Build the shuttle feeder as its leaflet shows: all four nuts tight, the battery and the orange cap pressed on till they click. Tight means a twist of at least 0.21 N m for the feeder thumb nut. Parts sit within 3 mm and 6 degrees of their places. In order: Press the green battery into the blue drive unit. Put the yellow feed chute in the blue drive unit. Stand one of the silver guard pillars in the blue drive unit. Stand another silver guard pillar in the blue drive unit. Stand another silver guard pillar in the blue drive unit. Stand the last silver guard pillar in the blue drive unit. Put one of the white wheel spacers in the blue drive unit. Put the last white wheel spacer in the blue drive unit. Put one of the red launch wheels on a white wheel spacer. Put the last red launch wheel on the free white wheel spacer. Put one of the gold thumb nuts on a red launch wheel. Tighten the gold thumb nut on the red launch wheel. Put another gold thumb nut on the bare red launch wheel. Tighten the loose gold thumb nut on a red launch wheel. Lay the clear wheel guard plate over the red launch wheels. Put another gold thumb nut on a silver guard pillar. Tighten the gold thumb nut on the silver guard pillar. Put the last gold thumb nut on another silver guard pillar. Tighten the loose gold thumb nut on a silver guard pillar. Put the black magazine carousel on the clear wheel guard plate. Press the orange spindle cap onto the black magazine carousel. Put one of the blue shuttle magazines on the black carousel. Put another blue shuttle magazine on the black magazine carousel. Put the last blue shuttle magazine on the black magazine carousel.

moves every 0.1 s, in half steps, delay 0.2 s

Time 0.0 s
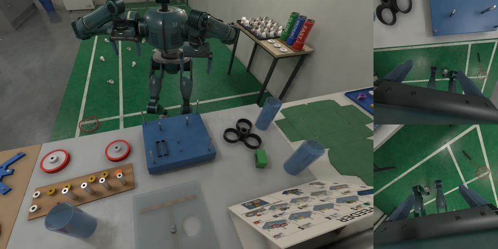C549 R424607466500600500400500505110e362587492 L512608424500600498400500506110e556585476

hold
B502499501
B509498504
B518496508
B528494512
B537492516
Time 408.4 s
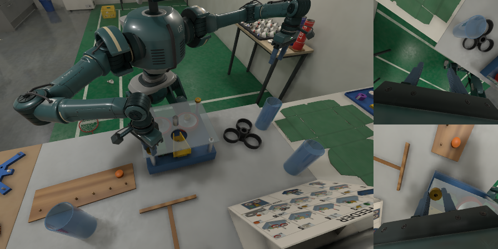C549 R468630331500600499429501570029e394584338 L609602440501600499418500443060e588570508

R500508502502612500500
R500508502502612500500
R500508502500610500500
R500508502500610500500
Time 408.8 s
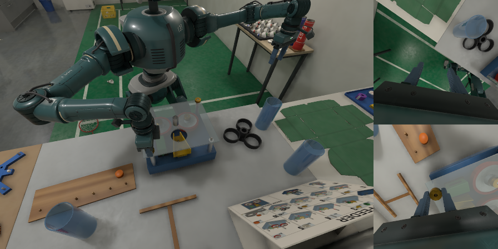C549 R468630331499600499500501600029e394583338 L609602440501600499418500443060e588570507

R500508502500610500500
R498508502500610500500
R498508500502610500500e494498502
R498508500502612500500e498496500
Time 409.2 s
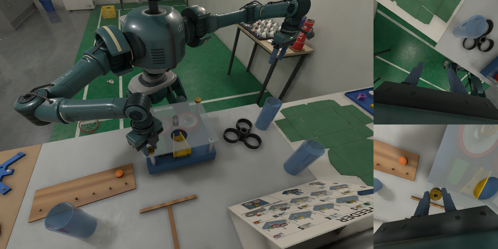C549 R468631331499600500571501571029e394584338 L609602440501600499418500443060e588570507

R498508500500612500500
R498508500500610500500
R498506500502610500500
R496506500502610500500
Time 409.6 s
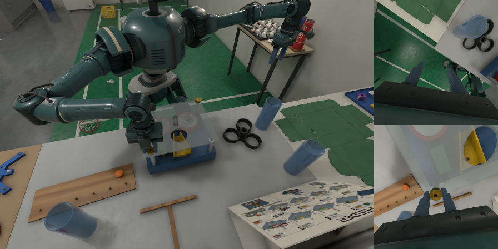C549 R468631332500600500600500499029e394584338 L609602440501600499418500443060e588571507

R498506500502612502500
R498508500500608502500
R498508500500594502500
R498506502502576500500e498496502
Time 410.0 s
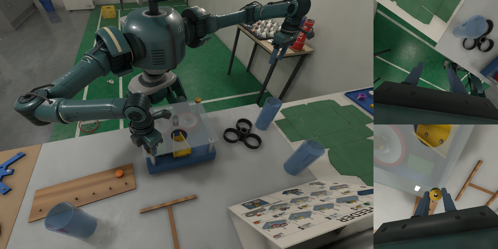C549 R468631332501600500570500428029e394584339 L609602440501600499418500443060e588571507

R498506502502552500500
R498506502502530502500
R498506502502516502500
hold
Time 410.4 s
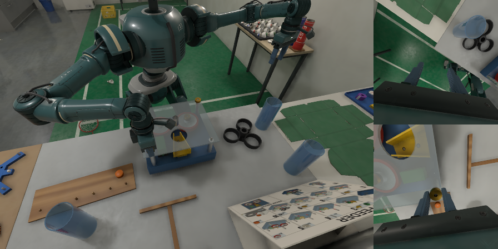C549 R469631332501600500529500404029e394584339 L609602440501600499418500443060e588570507

hold
R498506502500500500514
R498506502500500500513
hold
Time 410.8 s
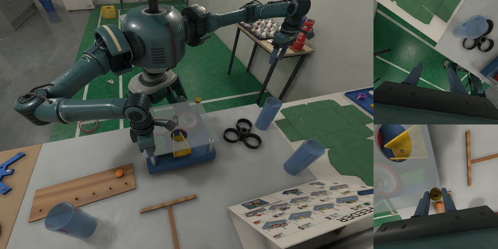C549 R469631332501600500525500403029e394584339 L609602440501600499418500443060e588570507

hold
R500500500500492500500
R500500500500456500500
R500500500500418500500
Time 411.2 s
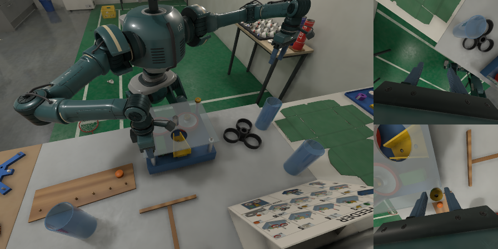C549 R468632332501600500525500403042e393584339 L609602440501600499418500443060e588570507

R500500500500398500500
R500500500500394502500
R500500500500392502500
R500500500500392500500
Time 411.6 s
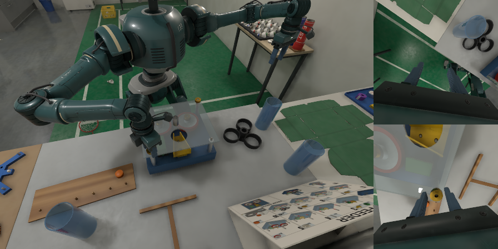C549 R468632332501600501574500433042e393584339 L609601440501600499418500443060e588570507

R500500500500392500500e496494500
R500500500500392500500e502492498
R500500500500392500500
R500500500500392500500
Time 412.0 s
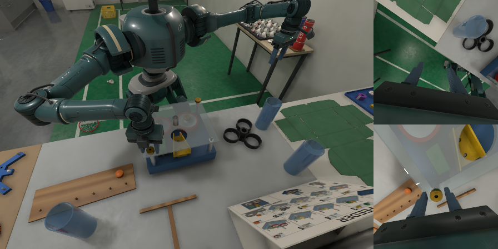C549 R468632332499600500600501505042e394584339 L609602440501600499418500443060e588570507

R500500500500394500500
R500500500500392500500
R500500500500392500500
R500500500500392500500
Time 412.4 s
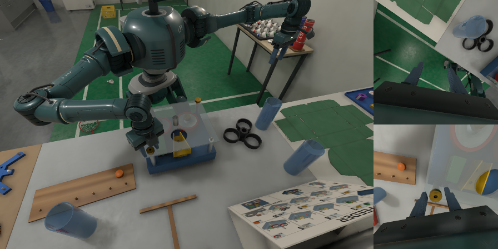C549 R468632332499600500574501567042e394584338 L609601440501600499418500443060e588571507

R498500500500394500500
R498500498500392500500e500492500
R500500498500392500500
R502500500500392500500
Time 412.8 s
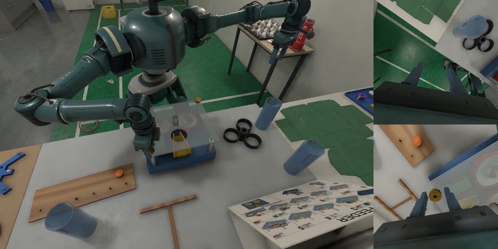C549 R468631332499600499496501600042e394584338 L609602440501600499418500443060e588571507

R500500502502392500500
R500500502500392500500
R500500500500392500500
R500500500500392500500
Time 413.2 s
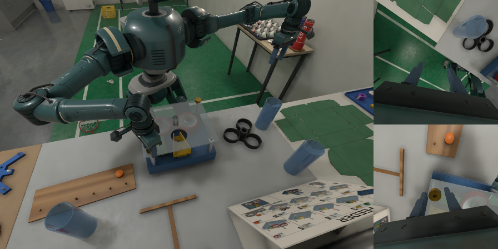C549 R468631332500600499427500568042e394583338 L609601440501600499418500443060e588571507

R500500500500394500500e500494500
R500498500500392500500
R502498500500392500500
R502500500500392500500
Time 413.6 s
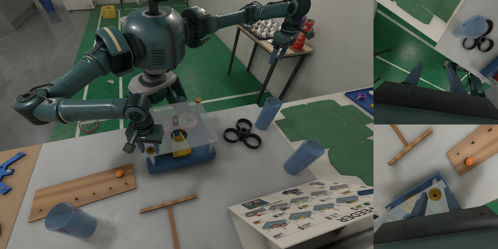C549 R468631332500600499400500497042e393583339 L609601440501600499418500443060e588571507

R502500500500394500500
R500498500500396500500
R500498500500414500500
R500500500500436500500
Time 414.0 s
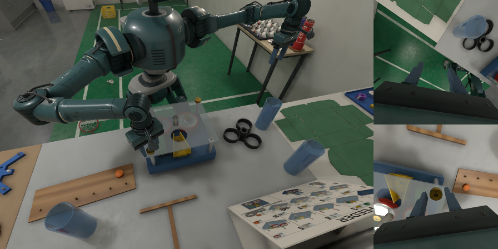C549 R469631332501600500424501435042e394583339 L609602440501600499418500443060e588571507

R500502500500460500500
R500502500500478500500
hold
hold
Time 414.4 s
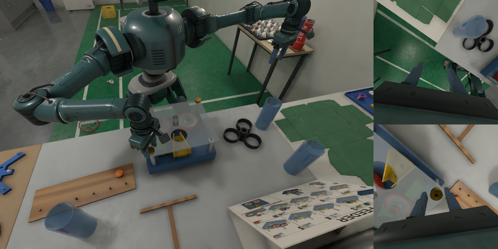C549 R469631332501600500464501407042e394584339 L609602440501600499418500443060e588571507

hold
R500500500500500500493
hold
hold
R500500500500500500493
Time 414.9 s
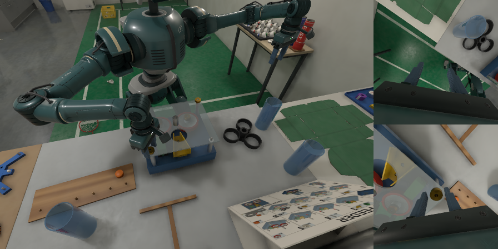C549 R469631332501600500468501405042e394584339 L609602440501600499418500443060e588571507

hold
R500500502500500500493
hold
hold
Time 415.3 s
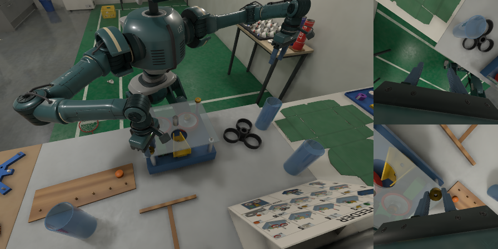C549 R469631332501600500468500405029e394584339 L609602440501600499418500443060e588571507

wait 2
R500500502500526500500e500492500
R500500502500556500500
R500500502500582500500
R500500502500600500500
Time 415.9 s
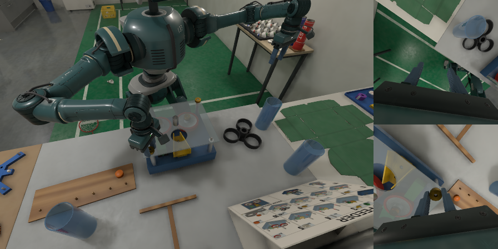C549 R469631332501600500456500410028e393583339 L609601440501600499418500443060e588571507

R498500502500608500500
R498500502502610500500
R498500502502610500500
R498500502500610500500
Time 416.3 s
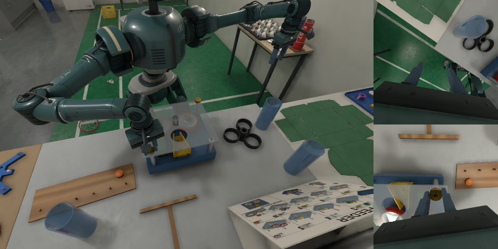C549 R469631331501600499408501460028e393583339 L609602440501600499418500443060e588571507

R498500502500610500500e502496500
R498500502502610500500e500494500
R498500502502612500500
R498500502500610500500
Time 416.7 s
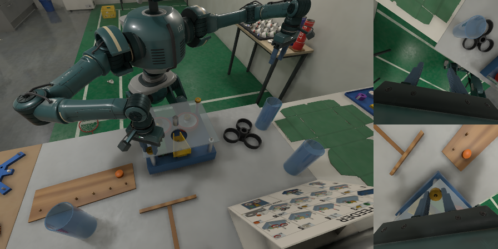C549 R469631331500600499404501528028e394584339 L609602440501600499418500443060e588570507

R498500502500610502500
R496500502502610502500
R496500502500610500500
R496500502500610500500
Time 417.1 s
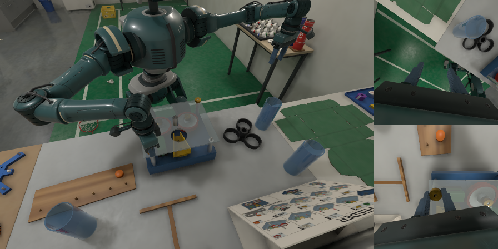C549 R468631331500600499461501592028e394584338 L609602440501600499418500443060e588571507

R498500502500610500500e500496500
R498500502502610502500e500494498
R498500502502610500500
R498500502500610500500
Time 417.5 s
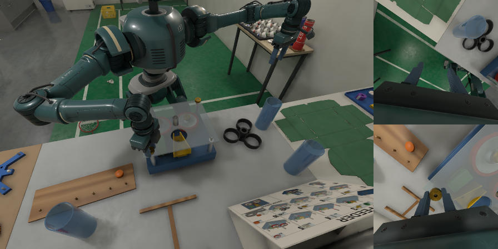C549 R468631331500600499529501596028e394584339 L609602440501600499418500443060e588570507

R498500504500610500500
R500500504502610500500
R500500504502610500500
R500500502502612500500
